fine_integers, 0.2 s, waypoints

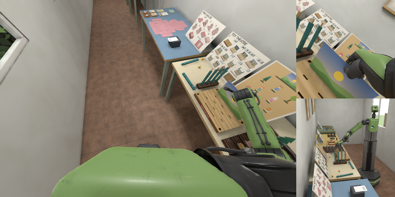R 486 -599 966, 12 -30 -95, 51 -80 31, 0, tips 20 59 115, 21 70 126, 3 65 128, -9 33 67. Base. Camera 118 1 1539, 51 2 -86, 3 -100 0
48622,-59918,96638,27079,7809,458,0,1990,5874,11537,2128,7046,12644,312,6486,12812,-926,3285,6724,0,0,0

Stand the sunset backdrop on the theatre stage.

48625,-59839,96037,27069,7818,445,26,2015,7265,10548,2084,5713,12340,382,5586,12484,-924,3292,6725,3,0,0
